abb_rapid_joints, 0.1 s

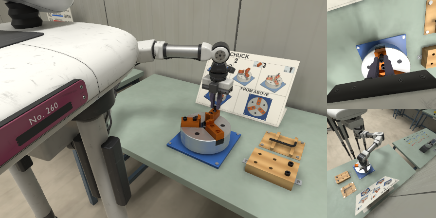R joints -15 108 88 97 72 89 -67, 665 -297 986, 0 0 -100, -26 -97 0, 15. Torso joints 609. Base. Camera -150 -406 1463, 79 33 -52, 36 -93 -4
MoveAbsJ [-15.0,108.1,88.4,96.6,71.9,89.5,-66.8], vmax, fine, tool0;
g_MoveTo 14.8;
Set_torso [608.8];
Set_base [0.0,0.0,0.0];

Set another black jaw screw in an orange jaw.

MoveAbsJ [-15.1,107.4,89.2,97.0,72.7,88.7,-67.0], vmax, fine, tool0;
g_MoveTo 0.0;
Set_base [0.1,0.1,0.0];
